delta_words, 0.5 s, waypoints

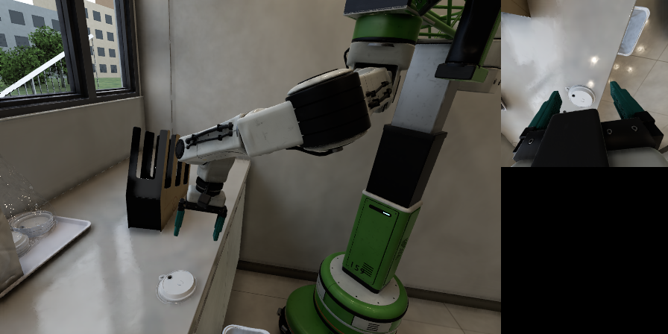R -107 416 548, -19 97 -13, 96 21 20, 94. Camera 512, 3 37 93, 100 -9 0

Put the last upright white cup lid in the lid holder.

R left 33 down 44 near 88 tipaway 7 ccw 6 tipright 6
